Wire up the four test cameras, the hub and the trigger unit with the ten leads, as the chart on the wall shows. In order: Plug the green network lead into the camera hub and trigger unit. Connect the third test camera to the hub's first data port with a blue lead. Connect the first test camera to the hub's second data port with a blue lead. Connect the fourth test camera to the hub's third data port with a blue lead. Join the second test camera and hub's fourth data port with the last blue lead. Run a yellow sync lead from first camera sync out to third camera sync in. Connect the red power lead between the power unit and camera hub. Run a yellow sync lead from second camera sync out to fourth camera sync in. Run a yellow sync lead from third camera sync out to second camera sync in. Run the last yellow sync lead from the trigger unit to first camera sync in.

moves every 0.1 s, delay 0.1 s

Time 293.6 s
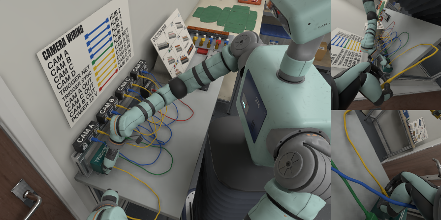C546 R447699368476594524466515407006t514526590i515552591m505537561e514652432 L459663312464593500500500400000t514469589i516453591m505463553e533657273

R507499498t501505500i501495500m500500501
L501498501
Rt501499500i500499500
R501499501t501503498i501496498m500500499
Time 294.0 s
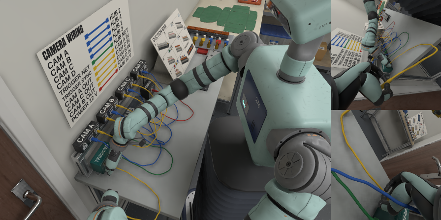C546 R449699367477594525462515409000t514530590i516548592m505536562e515653432 L459663312464593500500500400000t514469589i516453591m505463553e533657273

Rt501500500i500499500m499500500 Lt504481488i504518487
Rt500501499i500498499m499500500
Rt501506497i501494497m500500498
Rt501510495i502491495m501500497
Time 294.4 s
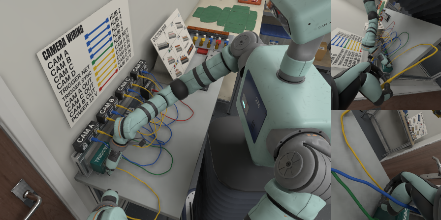C546 R449699367477594525462515409000t515530590i516547591m505536562e515653432 L459663312464593500500500400000t514469589i516453591m505463553e533657273

Rt501509496
Ri500492496m500500497
R500498501500499500500t500507497i497494497
R499497502500498500500t500506497i497496498m500500497
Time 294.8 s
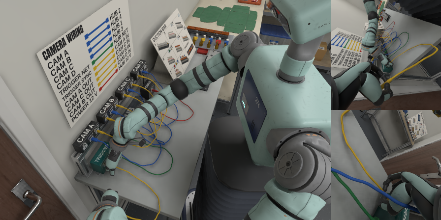C546 R449700367477594525461515409000t516531590i520544590m505536559e515653432 L459663312464593500500500400000t514469589i516453591m505463553e533657273

R497497503500498501500t500505498
R495498504t500504498i500496498m500500497
R493499505500499500500t499503499i499497499
R493499505m500501499
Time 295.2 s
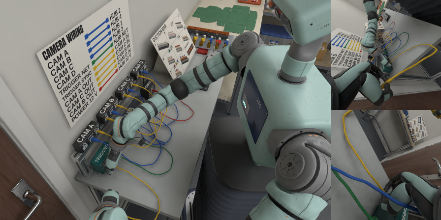C546 R449699367476594525464515408000t516531590i517545591m505537555e515653432 L460663311464593500500500400000t514469589i516453591m505463553e533657273

R494498505t499502499i500498499m500501501
Rm500500502
Rt499502500m500500502
Rm500500502
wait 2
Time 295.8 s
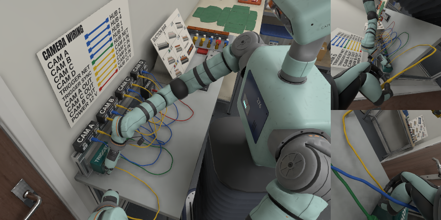C546 R448699367476594525465515408000t516531590i516546591m505537557e515652432 L460663311464593500500500400000t514469589i516453591m505463553e533657274

R497498504500502500500
R499498503500503500500
R501498502
R502498502500502500500i500498499
hold
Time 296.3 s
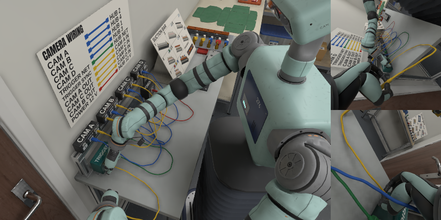C546 R448699367477594525463515409000t515531590i516546592m505537557e515652432 L459663312464593500500500400000t514469589i516453591m505463553e533657274

Rm500500501
R501498501t500501500i500498499
Rm500499502
Rt500500499m500500501 L502498501500500499500
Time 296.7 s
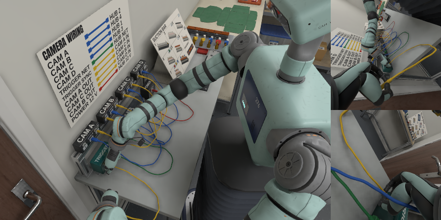C546 R448699367477594526461515409000t515531590i516547592m505537558e515653432 L459663312464593500500500400000t514469589i516453591m505463553e533657273

R501498502t500499500i500500499m500500502 L506499499500500497500
Rt500497500i500503500m500500502 L512499497500500496500
Rt500496501i499505500m500499503 L521499494500501493500
R502497501t500498500i500503500m500500502 L527499492500500490500
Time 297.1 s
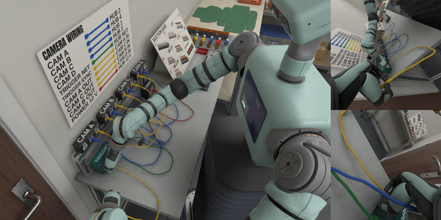C546 R448699368477594526461515409000t515530590i515548592m505537560e515653432 L462663311467594500500500400000t514469589i516453591m505463553e534657271

R507496499t500497500i500503500 L530499491500500488500
R511494497499500499500t500498500i500502500 L530500490500500488500e512491481
R510485493498500495500m500500501 L530500490500500488500e513492483
R508474490497501492500 L529500491500500488500
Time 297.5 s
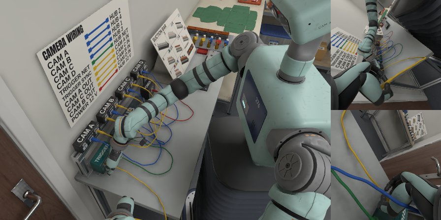C546 R450698367477594525461515409005t515527590i515552592m505536562e516653433 L475664306482598500500500400000t514469589i516453591m505463553e540653262

R505463491497503494500 L523500493500500490500
R503456494498505498500 L516499496500501493500
R503450495498507502500 L508498499
R507449497499508504500t500499500i500501500 L503498500500500499500
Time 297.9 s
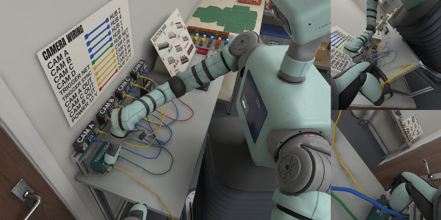C546 R453686363485596522460515410005t515526591i515553592m505536563e512649431 L484664303495600500500500400000t514469589i516453591m505463553e545649256

R522459502499509505500
R537472507499510506500t500499500
R547486512499509506500t500499500
R551496515500509505500t500498500i499502500
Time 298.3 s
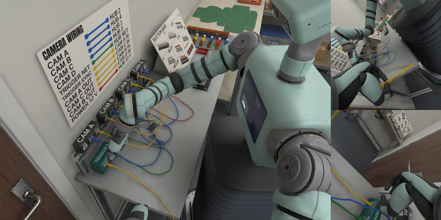C546 R459667362482596522448510415007t515526591i515553592m505536563e511647435 L485664302497600500499500400000t514469589i516453591m505463553e545649255

R553500514500509504500
R551500514500508503500
R547501513500507503500 L501499501
R542501511500506503500t500499500
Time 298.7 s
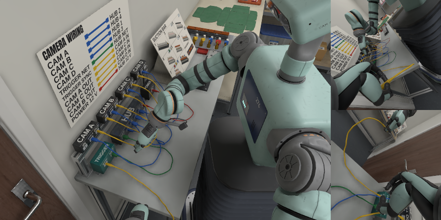C546 R484665369476594524435503424009t514524591i514555592m505536563e519656441 L485664303497600500499500400000t514469589i516453591m505463553e545649255

R531501508501505502500
R520501505501503501500
R510500503
hold
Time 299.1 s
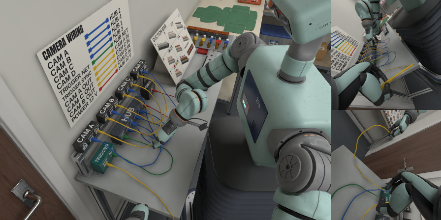C546 R497665372474593525430499429010t514523591i514555592m505536563e525662441 L485664303497600500499500400000t514469589i516453591m505463553e545649256

hold
hold
hold
B500500491
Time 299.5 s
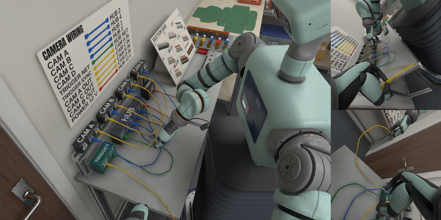C546 R498665372474593526430500429010t514523591i514555592m505536563e525662440 L485664303497600500499500400000t514469589i516453591m505463553e545649256

B500500476
B500501460
B500501447
B500501439
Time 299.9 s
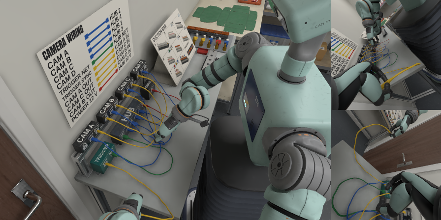C546 R498665380477593528423500436010t514523591i514555592m505536563e530662444 L480664312497600500490500400000t514469589i516453591m505463553e537649258

B500501436
B500501437
B500501444
B500500456
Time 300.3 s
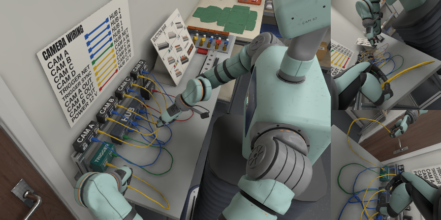C546 R501665396483593532413500451010t514523591i514555592m505536563e545662453 L470664332497600501471500404000t514469589i516453591m505463553e517649269

B500500471
hold
hold
hold
